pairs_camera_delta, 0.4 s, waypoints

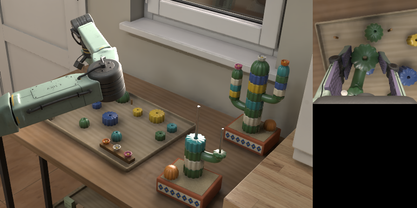R -193 -84 1651, 22 73 65, 65 39 -66, 54. Base. Camera 860, 3 -86 -50

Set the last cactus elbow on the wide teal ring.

position x=+78 y=+1 z=-125 rotation rx=-0.6 ry=+12.5 rz=+7.6 grip=-11 | base forward=+0 left=+0 turn_left=+0.0
